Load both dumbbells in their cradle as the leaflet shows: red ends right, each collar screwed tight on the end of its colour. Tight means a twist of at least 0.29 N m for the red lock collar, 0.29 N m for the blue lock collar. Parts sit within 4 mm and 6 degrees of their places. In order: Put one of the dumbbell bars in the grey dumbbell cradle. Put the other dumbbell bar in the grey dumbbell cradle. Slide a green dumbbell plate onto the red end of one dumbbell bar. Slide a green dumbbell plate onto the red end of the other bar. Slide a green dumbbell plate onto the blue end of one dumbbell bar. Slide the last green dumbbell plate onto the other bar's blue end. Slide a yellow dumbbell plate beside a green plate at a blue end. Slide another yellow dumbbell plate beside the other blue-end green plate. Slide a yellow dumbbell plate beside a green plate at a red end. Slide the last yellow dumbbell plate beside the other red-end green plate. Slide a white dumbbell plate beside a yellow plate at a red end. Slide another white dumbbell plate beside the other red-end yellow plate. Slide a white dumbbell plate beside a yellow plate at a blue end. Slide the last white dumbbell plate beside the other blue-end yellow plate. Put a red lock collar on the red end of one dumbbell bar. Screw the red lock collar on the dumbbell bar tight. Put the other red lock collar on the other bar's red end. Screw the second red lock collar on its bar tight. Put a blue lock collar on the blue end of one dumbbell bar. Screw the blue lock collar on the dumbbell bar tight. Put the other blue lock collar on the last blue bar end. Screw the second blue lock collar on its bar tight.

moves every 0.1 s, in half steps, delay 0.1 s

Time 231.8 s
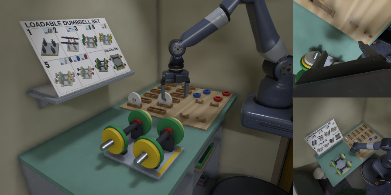C522 R533591476497600502596502528103e595481476

R486502538502464500500
R486502540502464500500
R486502538504464503500
R488502539504464503500
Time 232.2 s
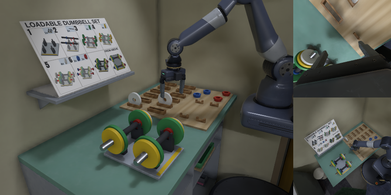C522 R531591483496600503587502550103e595482480

R488502537502466500500
R486502538502466500500
R486502538502464500500
R486502538504464501500
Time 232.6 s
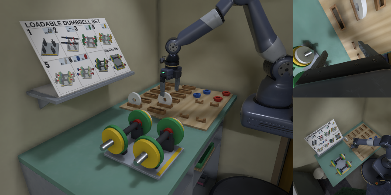C522 R529591493494600503568502574103e594483483

R488502537504464501500
R486500536502464502500
R483500536502464502500
R479502533504466501500
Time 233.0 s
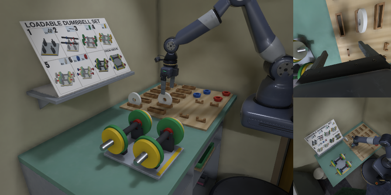C522 R527591501491600503545501589103e593484487

R475504531506466499500
R472506528506464499500
R466506525506464501500
R464506525506466501500
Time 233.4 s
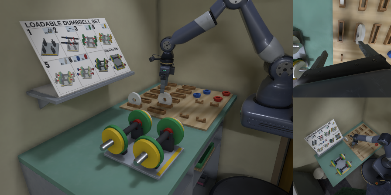C522 R522591507491599504519498598103e590486490

R462508525508466499500
R460508524508464499500
R460508522508464499500
R460508524508466499500
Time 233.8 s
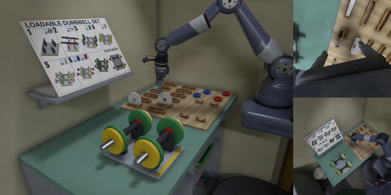C522 R515592512489599507493493599103e585491492

R460508524508466499500
R462508525508466499500
R460508522508464501500
R460506522506464501500
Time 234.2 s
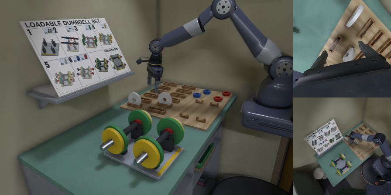C522 R507593517488599510467487593103e581496494

R460508522506466499500
R458508524508466499500
R458508524508466499500
R460506524508466501500
